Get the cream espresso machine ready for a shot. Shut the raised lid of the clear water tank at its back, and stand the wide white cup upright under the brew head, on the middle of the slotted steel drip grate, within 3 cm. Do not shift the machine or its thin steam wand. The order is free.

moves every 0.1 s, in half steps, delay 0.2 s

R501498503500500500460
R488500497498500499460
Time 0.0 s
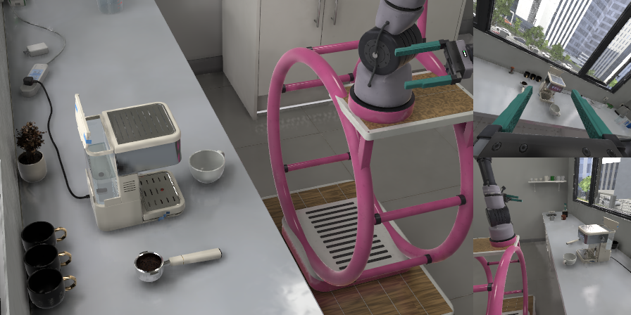C536 R589676578401515494488461591080e616590629

R467502489498500496460
R443506478499502494500
R423510468497502493500
R411510461495500492460
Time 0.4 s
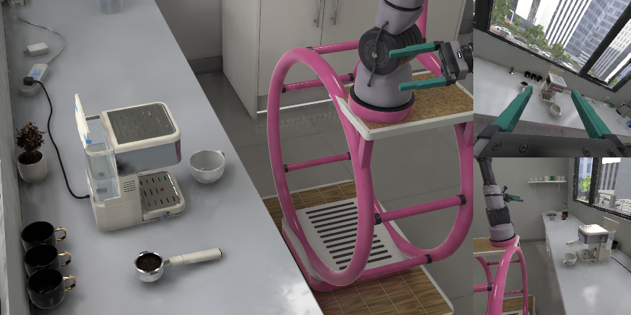C536 R583677575402517494488462592062e613590629

R405510459495500490460
R405512459495500490500
R405512459495500490500
R403512458494500491500
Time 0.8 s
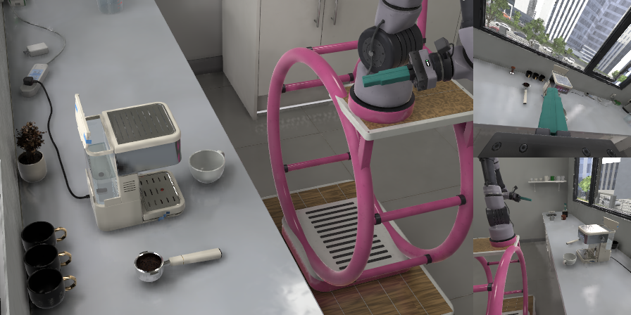C536 R562680566403523495487465593000e608590628

R402512460494502491500
R402512464495500490500
R400510468495500490500
R398512474495500490500
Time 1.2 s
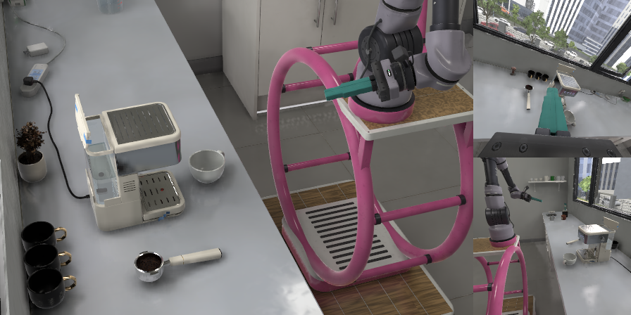C536 R541683557405530496486470594000e605590623

R399512477495500490500
R396510485495500490500
R396512489495502490500
R396512496493502489500
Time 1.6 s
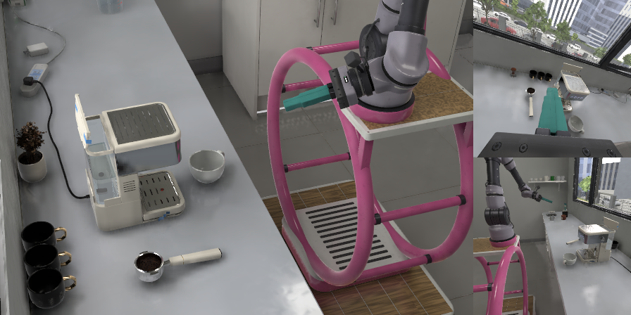C536 R519686552407537496486474596000e602592617

R397510502493500489500
R396510508493500489500
R395512512495502490500
R397510518495502490500
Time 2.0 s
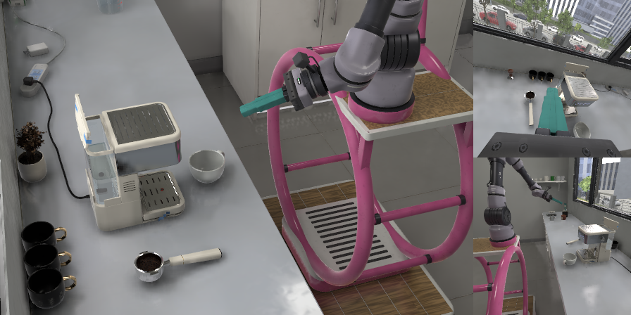C536 R496689552411545496485480597000e596594610

R400510524492500490500
R401510530492500490500
R400510532495502490500
R401508534495502490500
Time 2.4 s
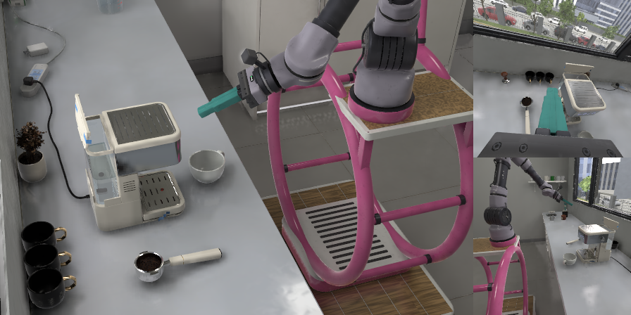C536 R473693556414551495486485598000e587597604

R402508535495502490500
R403508534493502489500
R402510533493500489500
R403508534495500490500
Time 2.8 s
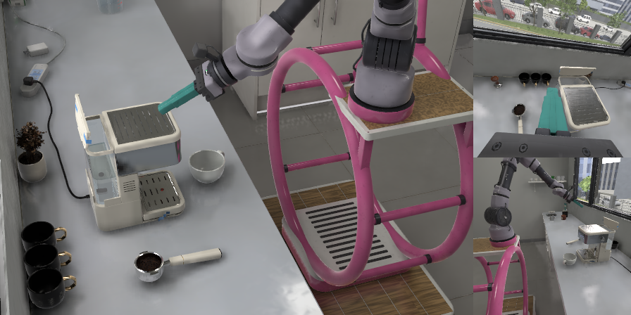C536 R452695563419558495487490599000e575601599

R405508535494502491500
R405508535494502491500
R403508534495502490500
R402510535496502491500
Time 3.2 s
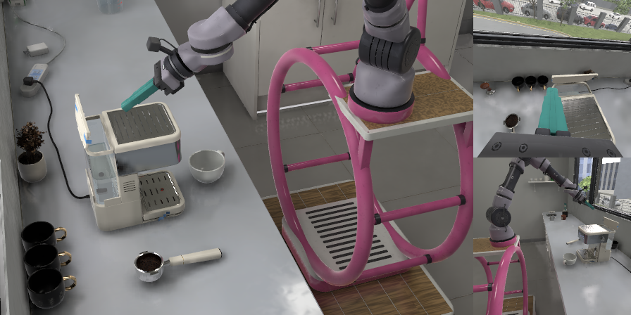C536 R430698570423564494487495599000e556606605

R402512535495500492500
R404518532494500494500
R410524531496500495500
R426538520498500496500
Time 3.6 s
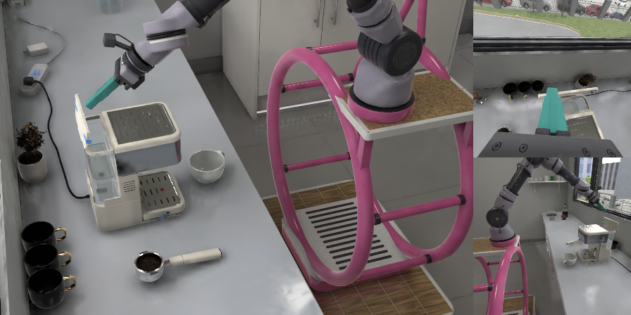C536 R409701577427568493489499599000e535614617

R447550509
R469554497
R480544497
R489528498
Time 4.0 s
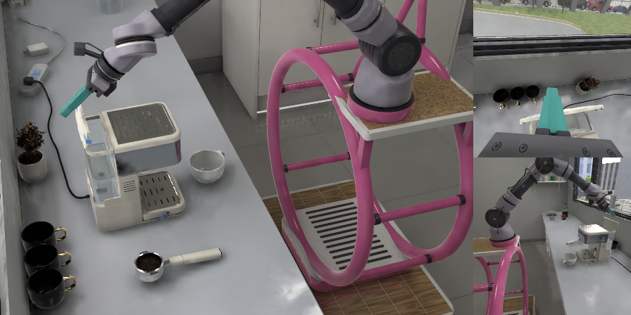C536 R396712579429570492489500599000e522625619

hold
hold
R503496502
hold
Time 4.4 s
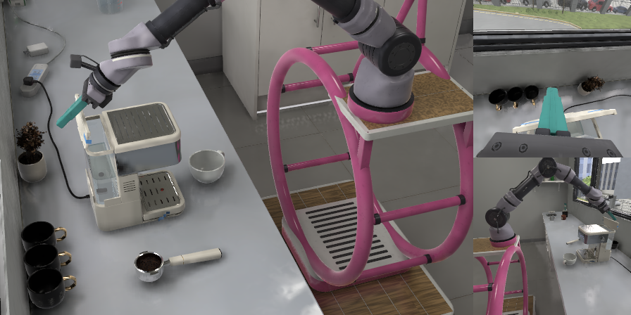C536 R394716578429570492489500599000e520628617

hold
hold
R502494504
R504494505
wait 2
R502496501
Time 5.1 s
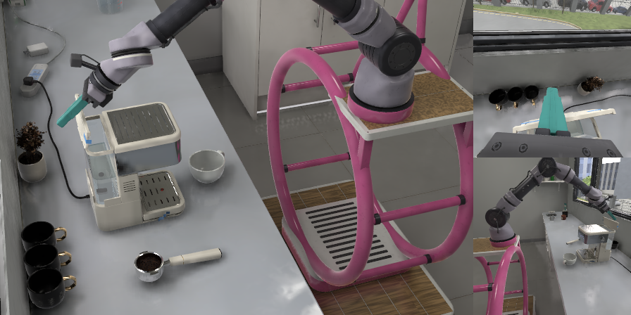C536 R395716579429570492489500599000e521627617

R503496502
R517498506
R533500511
R543500515
R543504518
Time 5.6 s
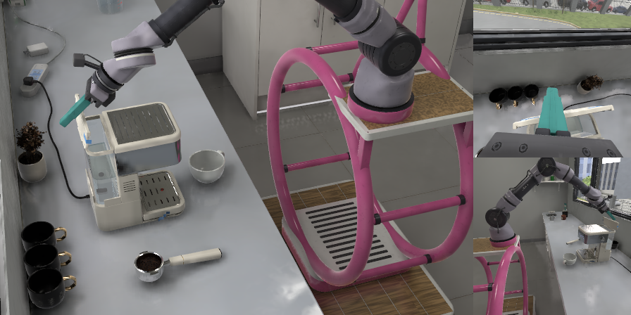C536 R398716579428569492489500599000e523625617

R544508516
R543512515
R540518516
R535522512
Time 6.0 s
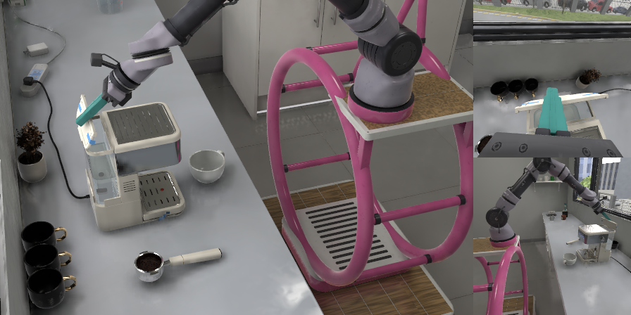C536 R407718583428569492489500599000e530620613

R529526511
R522528509
R515526507
R511520505
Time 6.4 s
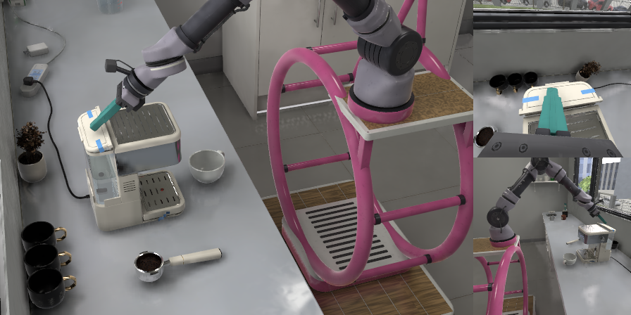C536 R413724585429569492489500599000e534620604

R507510504
hold
R502498504
hold
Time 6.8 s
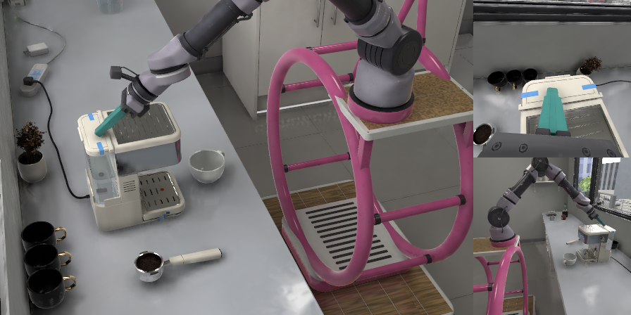C536 R414727585429569492489500599000e535621600

R503496502
R510480506
R521462511500500500540
R539448520
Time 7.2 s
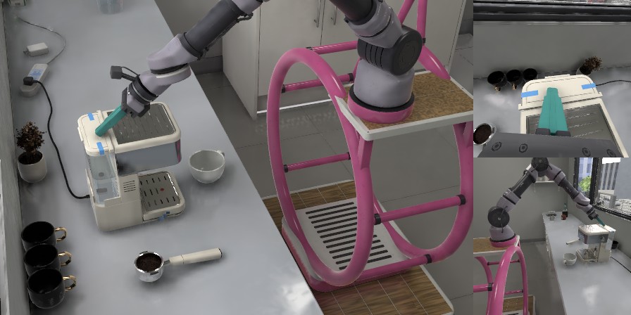C536 R415726585429570492489500599000e536620601

R558446527502500501500
R576464536503500502500
R588490541503500502500
R593500544502502504500
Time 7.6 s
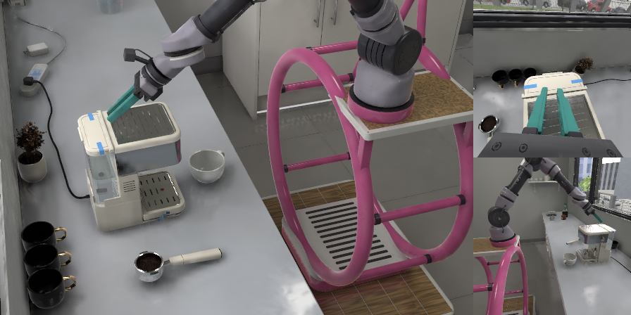C536 R427716591428569493489499599040e548611602

R593500547502502504500e576492451
R592500546503502502500
R591502547503502502500
R593504544503500502500
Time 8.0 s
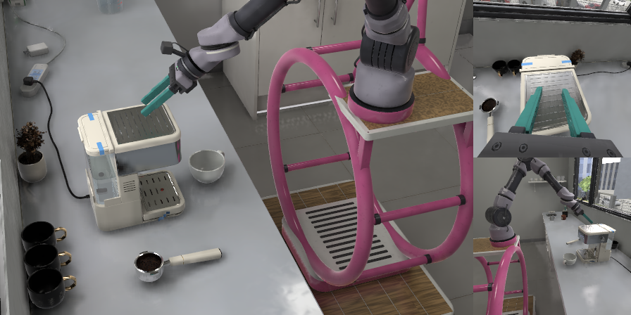C536 R446716600426567495490497599040e565609592

R593506544503500502500
R588520544505502503500
R582538539505502503500
R565560531505502503500
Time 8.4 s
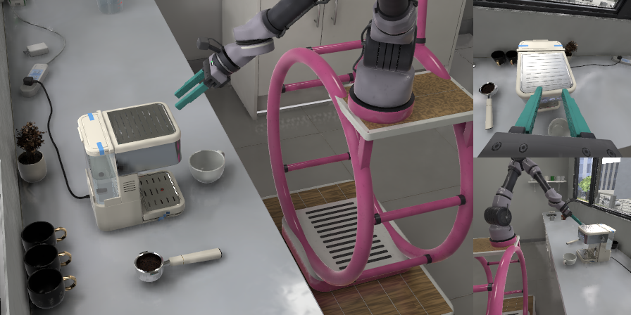C536 R466719609425566497490494599040e578609585

R546578524
R524592515503500502500e449594419
R507598507502500504500e440606422
R501600503
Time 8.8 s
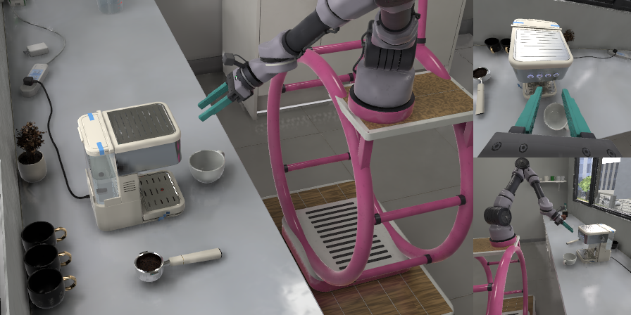C536 R476735614423564499491491599040e574624569

R499598502502500501500
R503590502503500502500
R508580503
R510560506
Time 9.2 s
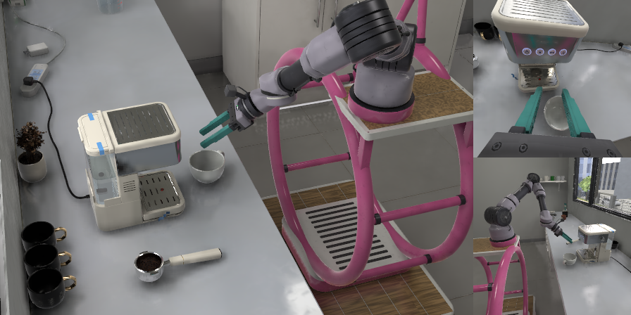C536 R476757614422563500491488599040e563649555

R509538508
R508518505
hold
hold
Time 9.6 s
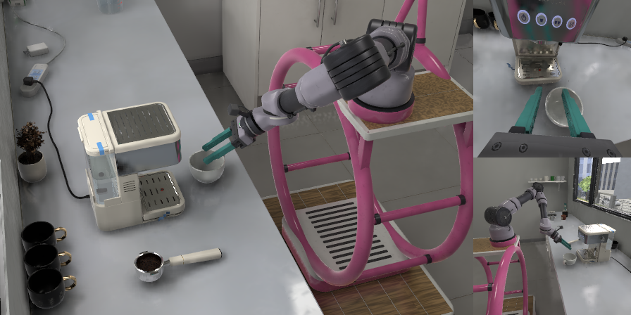C536 R478766615422563501491488599040e560661551

hold
R497518501
R496540500500502500500
R495550497e487556487
R495552497e488556490
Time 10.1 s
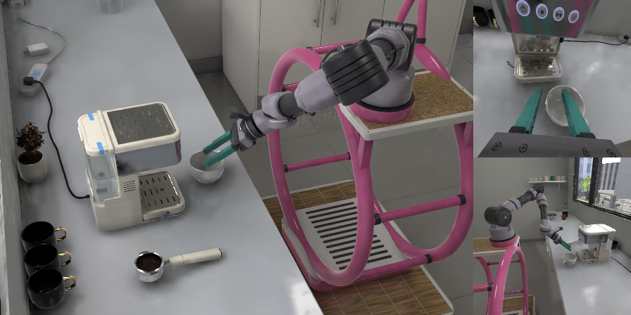C536 R477771615422563501492488599040e559666550

R496548500e489552491
R498538499502500501460e493544493
R498520499e495524497
R500508500e498510499
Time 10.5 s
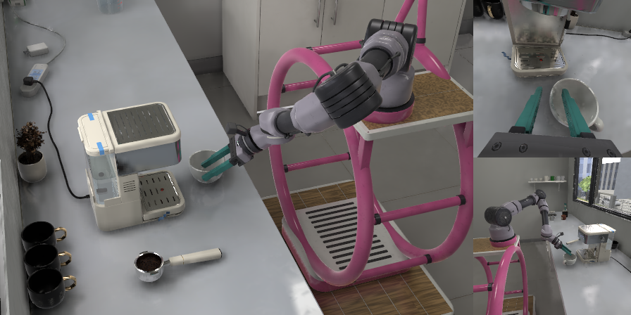C536 R476781614422562502492487599040e557677548

R501500503e497502501
hold
hold
hold
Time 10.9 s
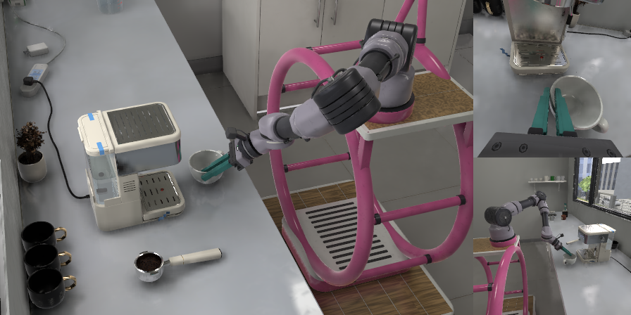C536 R476783614422562502492487599008e556678548

hold
R503478499
R503456499
R504438498500494500500
R505436496500488500500
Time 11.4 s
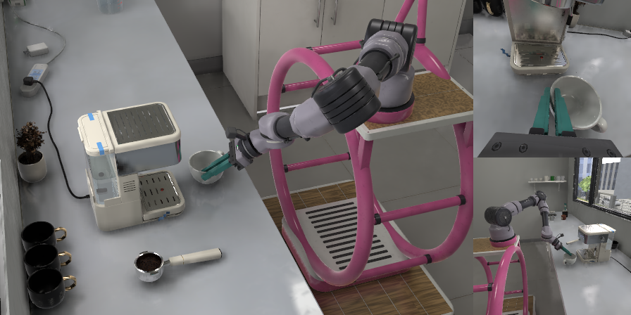C536 R476780613422562502492487599008e558674548

R505454492500480500500
R505480489500470500500
R506494490500466500500
R506496490499466502500
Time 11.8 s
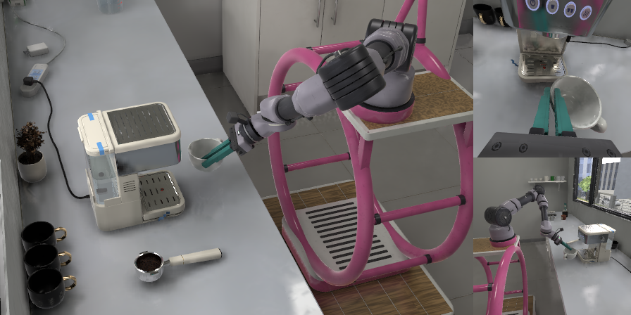C536 R477770611422563492481488597008e555665551

R507496488499466502500
R510498488500466500500
R510498488500466500500
R510498488500468500500
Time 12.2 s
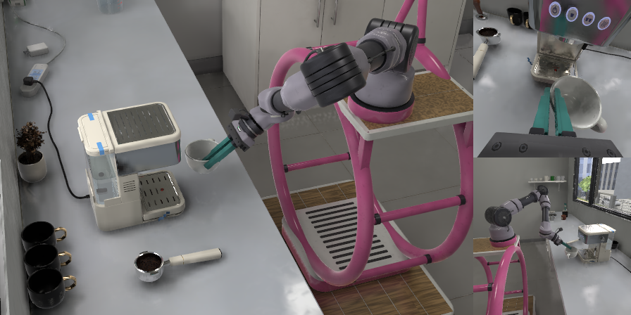C536 R478769609427562473457488589008e546667556

R509498489500470500500
R509498489500472500500
R507498493499478502500
R507498497501486503500
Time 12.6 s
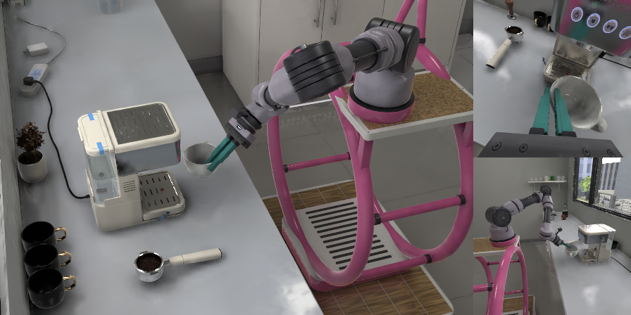C536 R480770606435563457437489577008e538668561

hold
hold
R501496503500500500500
hold
